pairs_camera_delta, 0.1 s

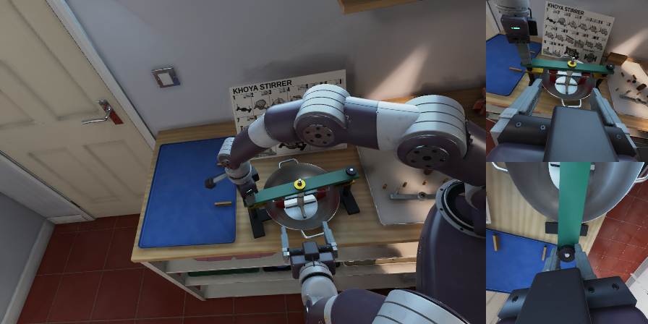R 16 106 884, 18 57 80, 43 69 -59, 31. L 158 177 725, 2 -51 86, 98 -15 -11, 94. Base. Camera 937, -18 -57 -80

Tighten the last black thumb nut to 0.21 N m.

R: position x=+0 y=+0 z=+0 rotation rx=+0.0 ry=+0.0 rz=+0.1 grip=-6 | L: position x=+0 y=+0 z=+0 | base forward=+0 left=+0 turn_left=+0.0
